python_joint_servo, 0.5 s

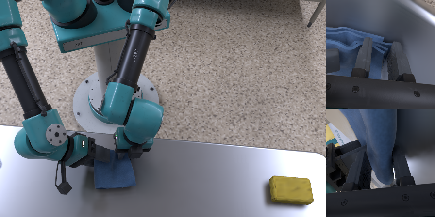R joints 6 46 78 38 52 -14, 725 -219 934, 23 73 -64, -19 -61 -77, 34. L joints -29 67 56 -3 62 20, 728 -145 925, -5 -26 -96, 18 95 -26, 26. Camera 1102 -242 1795, -46 24 -85, 37 93 7
right.servo_j([0.101, 0.794, 1.355, 0.668, 0.906, -0.247])
right.gripper.move(0.034)
left.servo_j([-0.510, 1.163, 0.976, -0.060, 1.088, 0.358])
left.gripper.move(0.026)

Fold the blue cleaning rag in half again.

right.servo_j([0.115, 0.784, 1.354, 0.663, 0.922, -0.252])
